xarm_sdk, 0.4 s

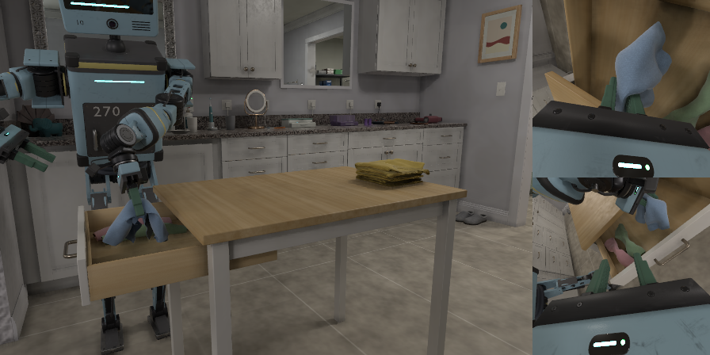R 510 -239 890, 10 83 -55, 88 -33 -34, 43. L 678 -34 762, 45 12 -88, -89 0 -46, 16. Base. Camera 1630 -150 1017, -87 45 -18, 46 89 -1
right.set_servo_cartesian([509.9, -239.3, 890.1, -148.6, -49.6, 44.7])
right.set_gripper_position(331)
left.set_servo_cartesian([677.8, -33.7, 761.7, -152.6, 6.5, -86.9])
left.set_gripper_position(126)
base.move(0.0, 0.0, 0.0)

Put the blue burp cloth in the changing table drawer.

right.set_servo_cartesian([509.9, -239.0, 890.2, -148.6, -49.6, 44.7])
right.set_gripper_position(327)
left.set_servo_cartesian([680.7, -17.2, 743.6, -151.7, 7.4, -86.5])
left.set_gripper_position(115)
base.move(0.0, 0.2, 0.0)
